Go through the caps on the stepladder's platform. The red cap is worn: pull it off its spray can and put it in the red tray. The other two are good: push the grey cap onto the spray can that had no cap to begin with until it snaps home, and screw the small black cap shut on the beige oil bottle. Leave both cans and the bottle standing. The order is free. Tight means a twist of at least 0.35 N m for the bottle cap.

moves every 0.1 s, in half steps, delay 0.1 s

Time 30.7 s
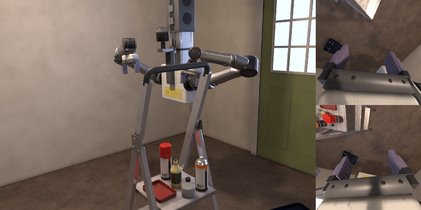C513 R459545671502599484420511559094e437524753 L547562633483599499425488565094e633539634

R500464500e500462500 L500464500e500464500
R500462500e500462500 L500462500e500462500
R500462500e500462500 L500460500e500460500
R500462500e500462500 L500462500e500462500
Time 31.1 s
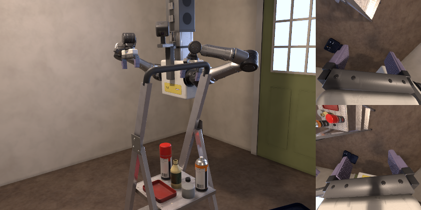C513 R459537671502599484420511559094e437516753 L547554633483598499425488565094e633531634

R500464500e498464500 L500464500e500464500
R500466500e498464500 L500466500e500464498
R500472500e496464500 L500472500e502464500
R500480500e496474500 L500480500e502474500
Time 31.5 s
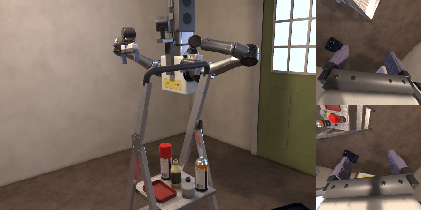C513 R459529671502599484420511559094e436508753 L547546633483599499425488565094e633523634

R500490500e498488500 L500490500
hold
hold
hold
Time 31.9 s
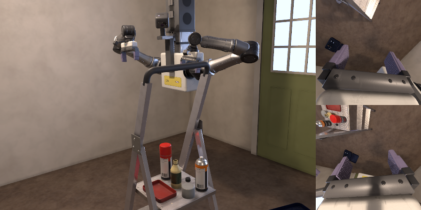C513 R459527671502599484420511559094e436505753 L547543633483598499425488565094e633520634

B501500504
B503500511
B505500519
B508500525
B510500531
